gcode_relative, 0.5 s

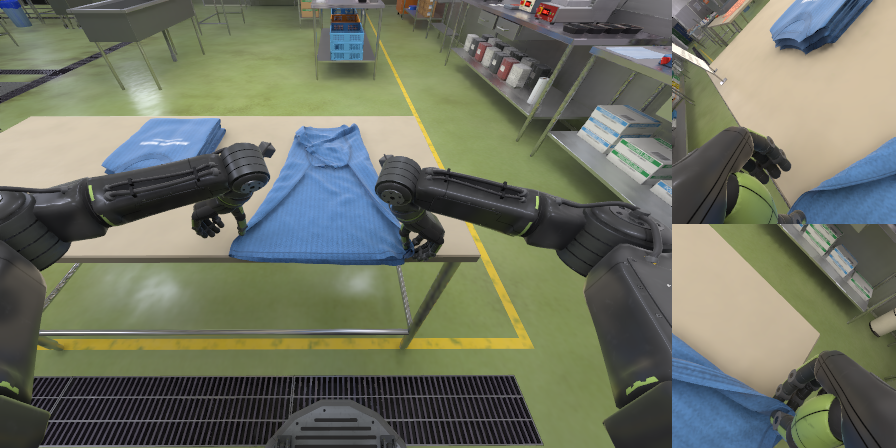R 469 -172 829, -2 17 -99, 13 -98 -17, 0, tips 17 43 122, 23 57 126, 4 58 125, -13 51 121, -28 53 109. L 495 244 865, 0 1 -100, -29 -96 -1, 43, tips 15 -18 124, 21 -76 125, 4 -76 125, -12 -77 122, -28 -79 109. Base. Head 0 47. Camera 103 0 1301, 68 0 -73, 0 -100 0

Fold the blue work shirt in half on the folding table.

T2 G91 G1 X-4.9 Y2.8 Z-33.7 A0.0 B0.0 C0.0 S32.7
T2 M100 (thumb) 1.1 -8.0 -1.0
T2 M100 (index) 0.0 5.5 -1.0
T2 M100 (middle) 0.0 3.7 0.0
T2 M100 (ring) 0.0 3.1 0.0
T2 M100 (little) -0.1 4.1 0.0
